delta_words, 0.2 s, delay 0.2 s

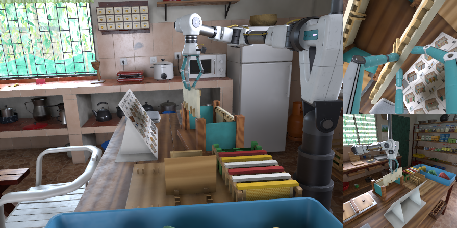R 86 197 1213, -3 100 -4, -99 -3 -16, 32, tips 0 -7 199, 27 14 200, -26 14 200. Base. Camera 496, -1 26 97, 100 4 0

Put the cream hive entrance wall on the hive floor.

R down 10 near 4 tipaway 1 close 15t500509497i498494499m503493498 B500500500
